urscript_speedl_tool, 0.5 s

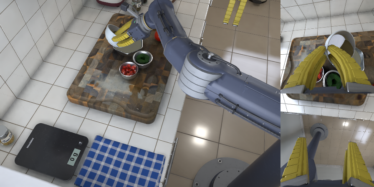R 307 518 688, 0 100 0, 32 0 95, 110. L -91 716 764, -72 67 17, 26 4 96, 3. Camera 869, 0 82 57, 100 -1 0

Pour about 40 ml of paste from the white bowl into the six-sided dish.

speedl(in_tool([0.000, 0.000, 0.000, 0.00, 0.00, 0.00]), a=5) # right
rq_move(0) # right
speedl(in_tool([0.002, 0.004, -0.003, 0.04, 0.07, 0.07]), a=5) # left
rq_move(254) # left
